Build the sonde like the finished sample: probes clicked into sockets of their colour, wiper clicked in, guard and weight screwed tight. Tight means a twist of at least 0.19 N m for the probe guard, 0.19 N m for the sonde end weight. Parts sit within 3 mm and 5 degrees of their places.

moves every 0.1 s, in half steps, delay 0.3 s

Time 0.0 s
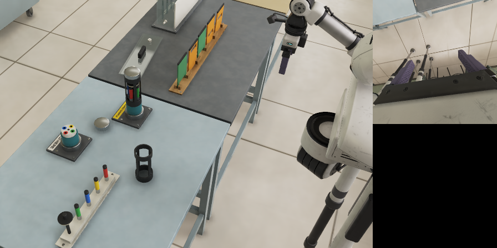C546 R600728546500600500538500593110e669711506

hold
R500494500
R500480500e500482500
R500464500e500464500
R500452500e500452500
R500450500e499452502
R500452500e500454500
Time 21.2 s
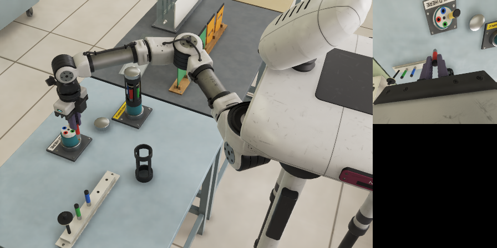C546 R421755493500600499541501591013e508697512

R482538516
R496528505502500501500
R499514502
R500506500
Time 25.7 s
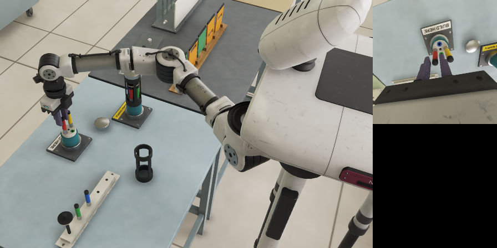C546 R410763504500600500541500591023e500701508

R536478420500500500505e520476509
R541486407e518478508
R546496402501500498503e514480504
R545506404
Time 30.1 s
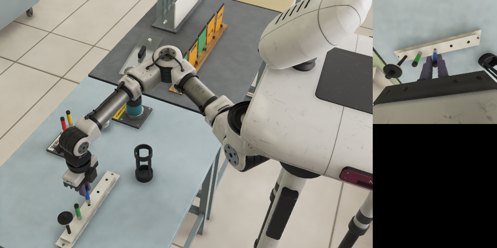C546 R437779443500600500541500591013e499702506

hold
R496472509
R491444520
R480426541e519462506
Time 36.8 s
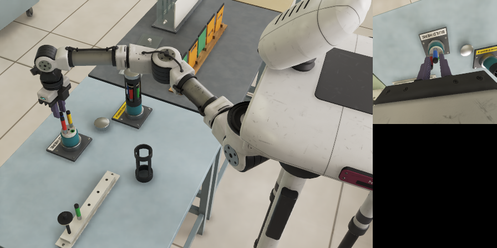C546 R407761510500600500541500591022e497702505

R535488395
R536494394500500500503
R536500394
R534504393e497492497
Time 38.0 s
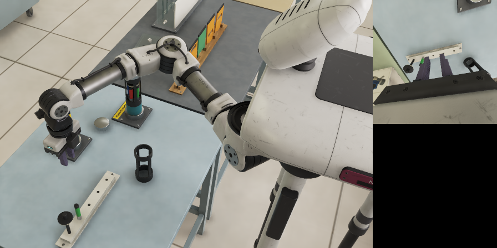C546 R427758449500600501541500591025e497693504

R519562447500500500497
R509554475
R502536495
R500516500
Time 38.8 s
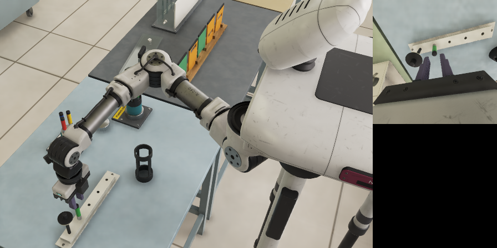C546 R434775429500600500541500591026e489701498

hold
R497514501
R495530502e496510498
R497538501
R500534500
R501526498
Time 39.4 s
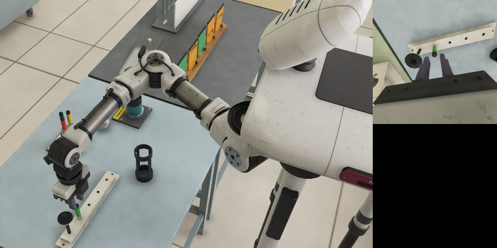C546 R433778429500600500541500591026e489702498

R500518500
R500510500
hold
hold
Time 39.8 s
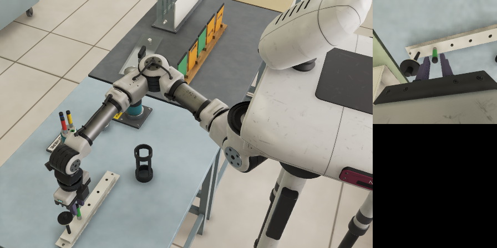C546 R433784429500600500541500591026e488705498

R500500500500500500474
hold
hold
hold
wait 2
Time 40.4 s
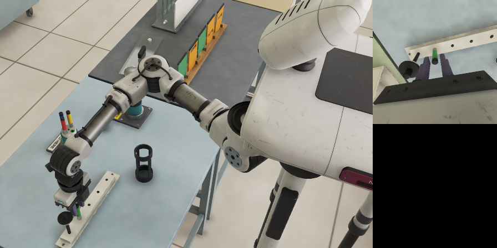C546 R433784429500600500541500591024e488706498

R500498500
R500492500
R500484500
R500478500
R500474500
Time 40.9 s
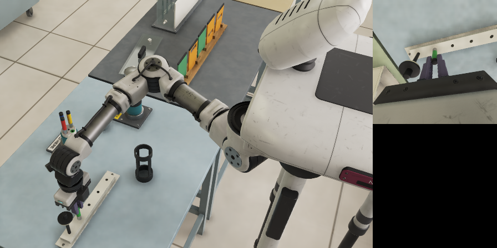C546 R433784429500600500541500591013e488705498

R499476502e504484502
R499484502e504486502
R500492500
hold
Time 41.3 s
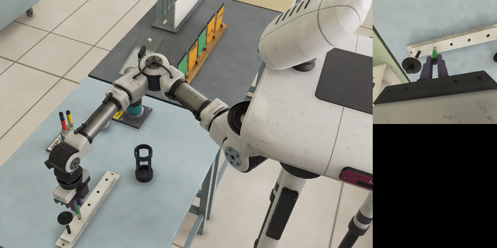C546 R433779429500600500541500591013e489703498

hold
hold
R499476513
R495452526
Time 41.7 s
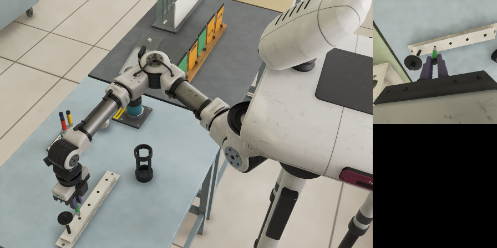C546 R433778429500600500541500591013e489702498

R488438552
R483442573e538470528
R481448588e542474529
R480458594e542482529
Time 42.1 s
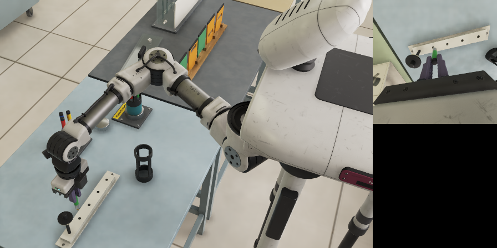C546 R432770435500600500541500591013e493699501

R476466599e537488525
R475472601e530492520
R474476602e527500518
R473480604500500500500e525504518
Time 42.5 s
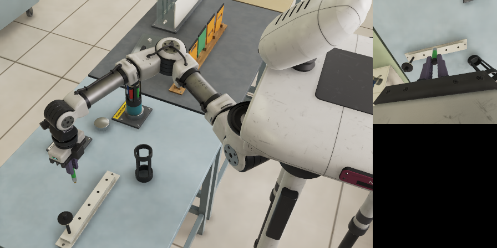C546 R427760455500600500541500591013e501694507

R475486605e518502513
R475490605e516500509
R477494606
R478500604
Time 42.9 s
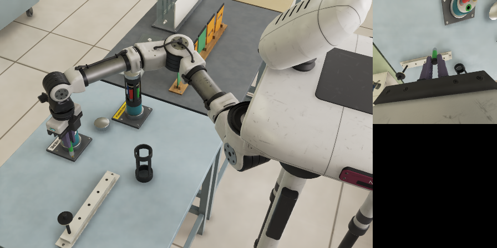C546 R423756474500600499541500591013e505694510

R479510598
R482520584
R490530552e496514500
R494534524
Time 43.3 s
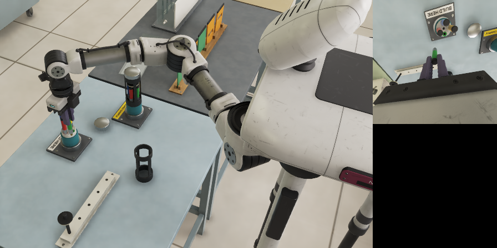C546 R418756499500600499541501591013e507697511

R498526505
R500514500
R500504500
hold
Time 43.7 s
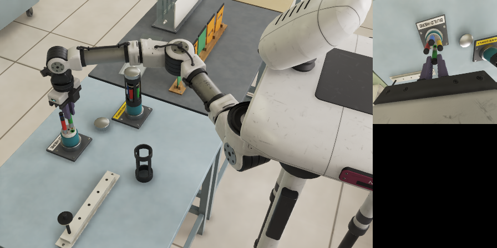C546 R416762506500600500541500591013e507701512

R500500500
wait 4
R500502500
R497506501
R498508499
R500510500
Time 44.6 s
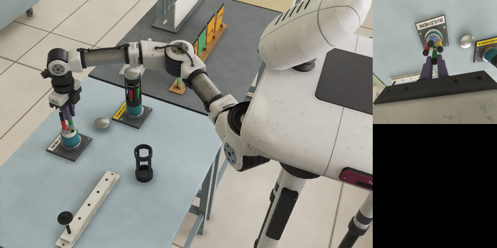C546 R416763506500600500541500591013e507701512

R500510500
R500510500
R500510500
hold
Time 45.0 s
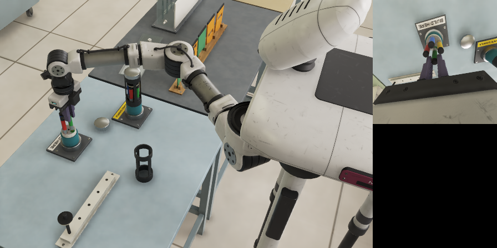C546 R416764506500600500541500591013e506702512

hold
hold
hold
R500512500
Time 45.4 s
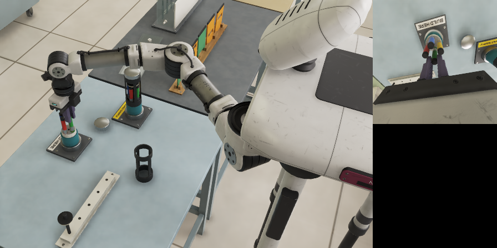C546 R416765506500600500541500591013e506703512

R500520500
R500526500
R500528500
R500524500
R500518500
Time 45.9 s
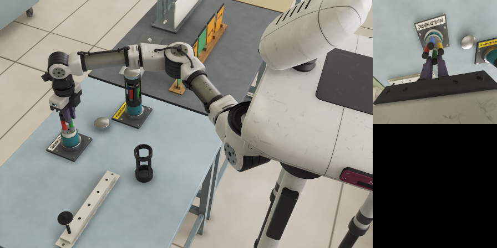C546 R416766506500600500541500591013e506704512

R500508500
R500498500
R500496500e496490498
hold
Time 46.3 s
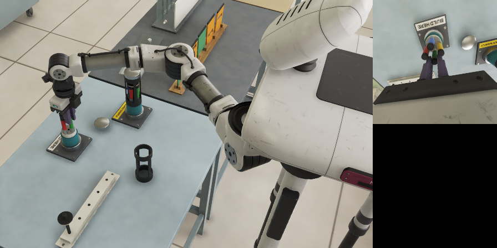C546 R416767506500600500541500591013e506704512

hold
hold
R501496498500500500514
R501496498500500500509
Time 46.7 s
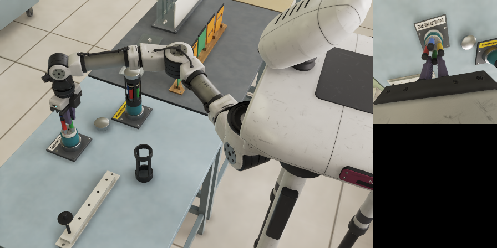C546 R416767506500600500541500591013e506703512

hold
hold
R500498500
hold
hold
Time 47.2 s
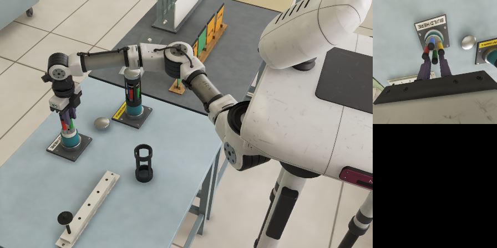C546 R416766506500600500541500591022e506703512

hold
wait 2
R500474500
R501450498500500500504
R503442479500496500500
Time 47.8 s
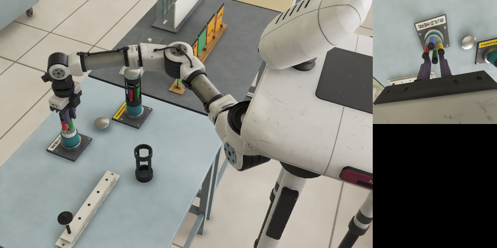C546 R416766506500600500541500591022e506703512

R506452457500490500503
R509464425500486500500e501472494
R513472401500484500500e495474491
R515478386500482500500e488478488
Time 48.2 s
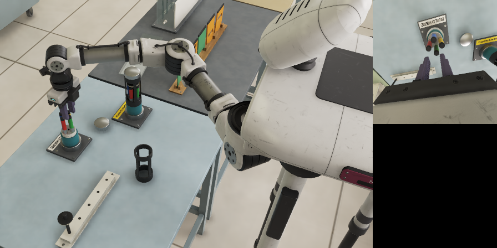C546 R416757503500600500539500592026e507699511

R514484386500480500503e482486486
R514492386498480499500e474488480
R514496386498482499505
R514498386500482500500
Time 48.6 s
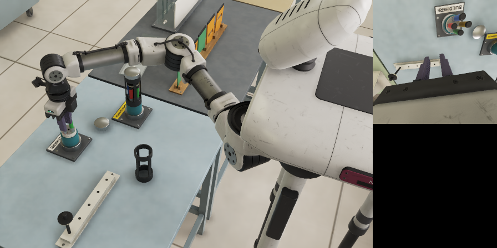C546 R419751479500600501525499597025e505693509

R515500386500482500500e465494471
R515504386498480499500e462496468
R515508386498480499500e457500463
R515518386500482500500e454506460
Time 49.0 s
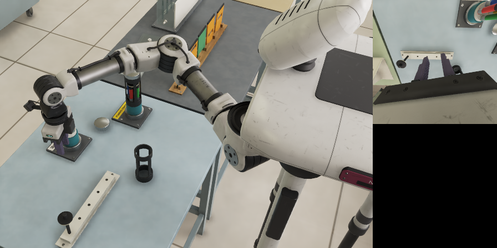C546 R422751455500600501512499599030e498692504

R514526390500482500500e452510455
R513540396498482499500e451518452
R510552408498482499500e456524456
R508558438500486500500
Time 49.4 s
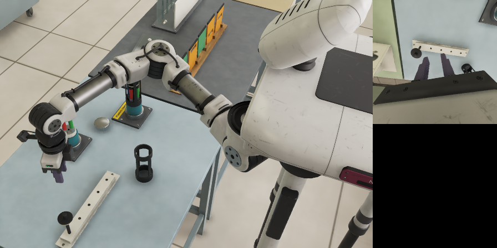C546 R425754431500600501498499600030e489692495

R506554472500490500500
R503536493
R500516500
R499504502
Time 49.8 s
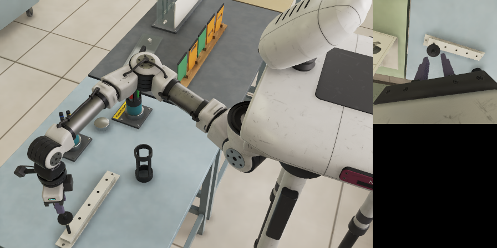C546 R427765417500600501488500599030e481698489

hold
R500500500
hold
hold
R498520499
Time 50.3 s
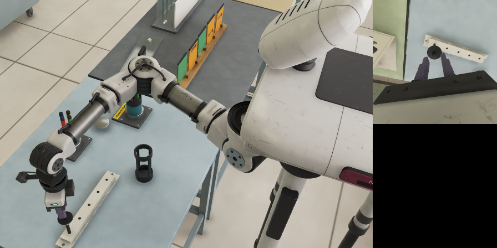C546 R427767417500600500487500599030e481699489

R499538497
R501540498
R500528500e498508499
R502514501
hold
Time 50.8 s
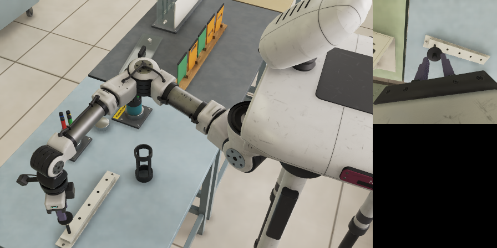C546 R427772417500600500487500599030e481703489

hold
R500500500500500500470
hold
hold
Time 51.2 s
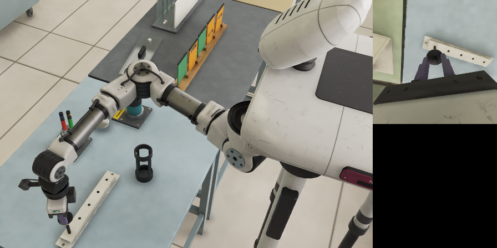C546 R427775417500600500487500599030e481703488

hold
hold
hold
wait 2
R500498500
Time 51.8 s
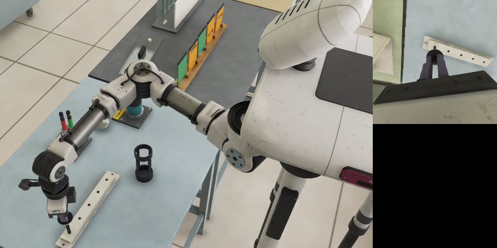C546 R427775417500600500487500599013e481703488

R498492499
R498484499
R501476498
R501472498
R500476500
R499484502
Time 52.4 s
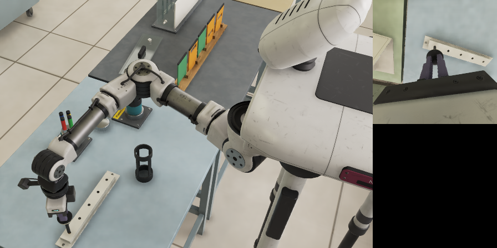C546 R427774417500600500487500599013e481702488

hold
R500498500
hold
hold
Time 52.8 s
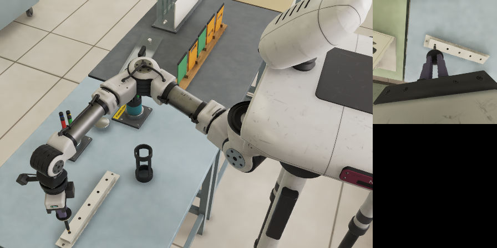C546 R427769417500600500487500599013e481700489

R497472512500496500500
R494446528500492500500e518470514
R490432557500490500500e530464526
R487432578500490500500e538470537
R485436594500488500500e543476541
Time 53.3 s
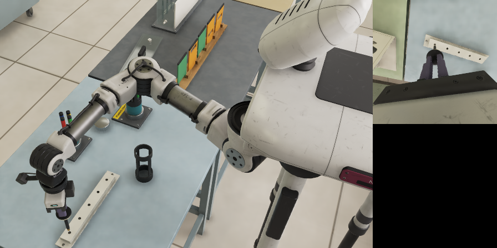C546 R426765418500600500485500599013e483697490

R483442597500488500500e542480538
R484448600501488498500e540484533
R483452602500488500500e537486530
R481458603500486500500e533490525
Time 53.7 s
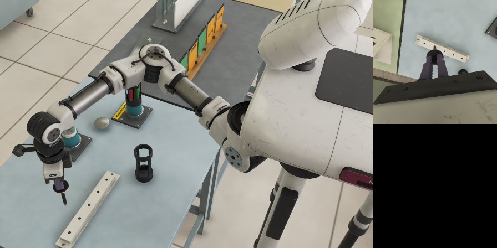C546 R424751435500600500477500597013e491692498

R480460605502488501500e528492521
R482464606502488501500e525494518
R482466606502488501500e522494514
R481470607500488500500e516492509
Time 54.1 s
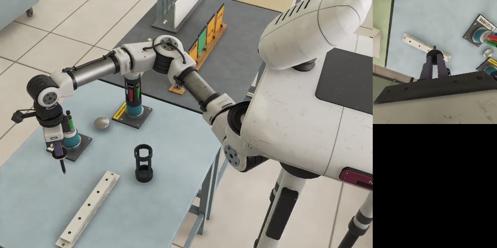C546 R420741457500600499468501595013e498690503

R480472609500488500500
R482474610502488501500
R482478610502488501500
R482488604502488501500e491500496
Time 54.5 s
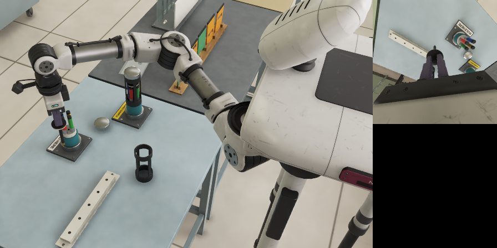C546 R416734480500600499460501592013e502689506

R482502590502488501500e490502493
R489522559502490501500
R494544528502494501500
R498568510500494500500
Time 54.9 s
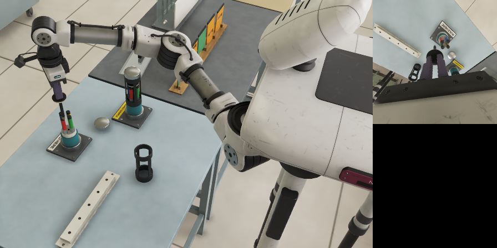C546 R413730502500600499452501588013e501689505

R499582502500490500500
R501580498e503534512
R500564500500496500500
R500536500
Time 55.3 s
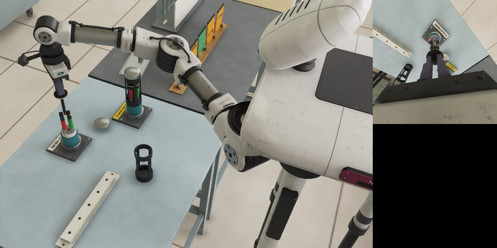C546 R412741509500600500447500585013e501697507

R500518500
hold
R501502498
hold
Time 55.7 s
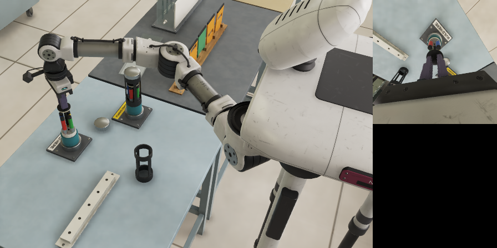C546 R412752508500600500444500583013e502700509

R500500500
hold
hold
hold
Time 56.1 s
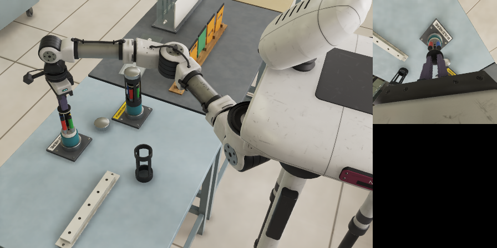C546 R412753508500600500444500583013e502701509

R500502500
R498506499
R499508497
R501510498
R502512501
R502512501
R500508500
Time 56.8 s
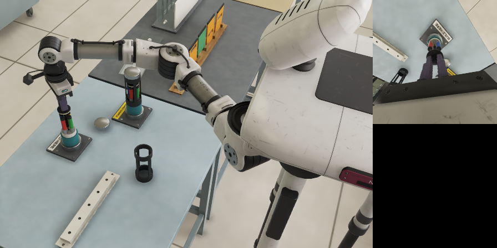C546 R412754508500600500444500583013e502702509

hold
hold
hold
R500508500
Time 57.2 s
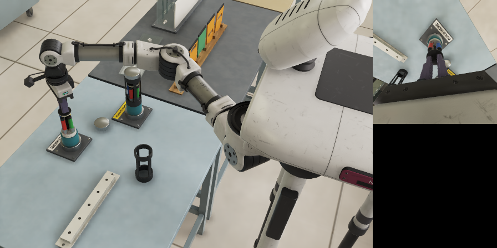C546 R412756508500600500444500583013e502703509

R500516500
R500520500
R500518500
R499518502
R499516502
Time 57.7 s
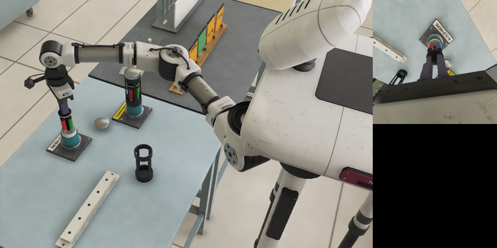C546 R412758508500600500444500583013e502704509

R499508502
R499498502
R499496502
hold
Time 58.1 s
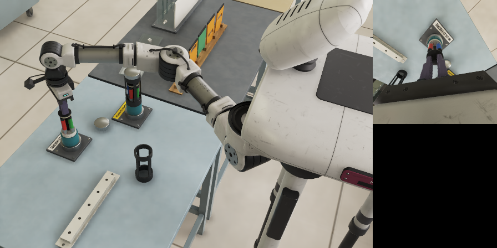C546 R412758508500600500444500583013e502704509

hold
R499496502500500500514
R499496502500500500510
hold
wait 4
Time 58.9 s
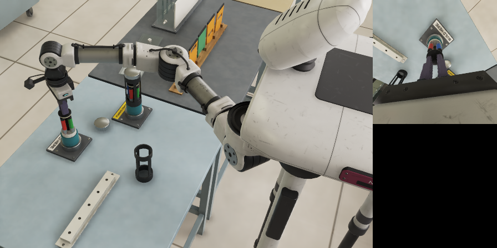C546 R412758508500600500444500583015e502704509

hold
R501478498e499480497
R506456496500498500511
R528450486502488501500
R555460474500480500524
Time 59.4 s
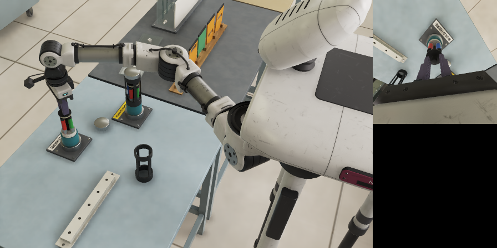C546 R412757508500600500444500583023e502702509

R579470465500474500500e569482537
R593480458500470500537e583484539
R602490453498468499500e585486535
R602494453499468497524
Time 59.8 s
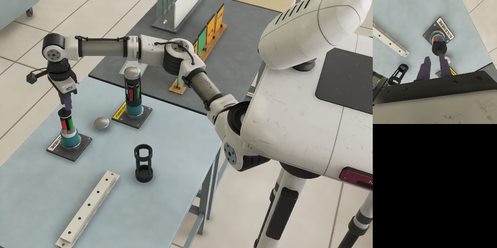C546 R417748505500600500438500578023e507698512

R604502454499468497500
R604508454498468499507e577510523
R603512456498470499500e577508519
R601514455498468499500e572512515
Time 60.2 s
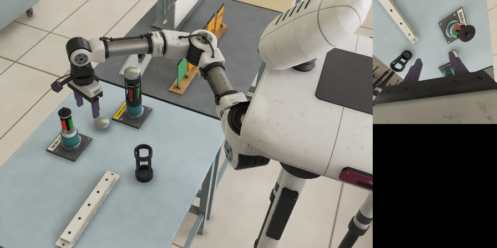C546 R437745496499600501422499563073e525695519

R599524454499468497500e571514512
R596532455499468497500
R588546460498470499500
R574556465498470499500
